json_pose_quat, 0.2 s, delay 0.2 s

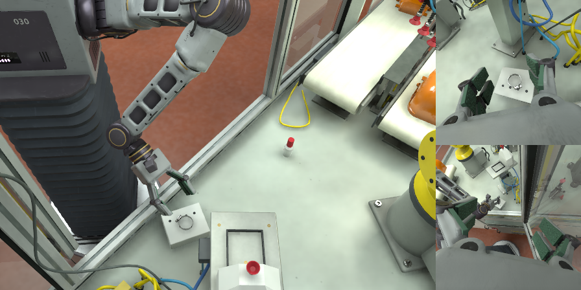R 417 17 1480, 34 65 -68, 59 -71 -38, 112. L 464 401 1089, 60 55 -58, 68 -74 0, 75. Camera 951 439 1989, -59 8 -80, 9 100 3
{"right": {"position": [0.417, 0.017, 1.480], "rotation": [0.290, -0.884, -0.244, -0.272], "gripper": 0.112}, "left": {"position": [0.464, 0.401, 1.089], "rotation": [0.168, -0.828, -0.322, -0.427], "gripper": 0.075}}

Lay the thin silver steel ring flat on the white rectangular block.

{"done": true}
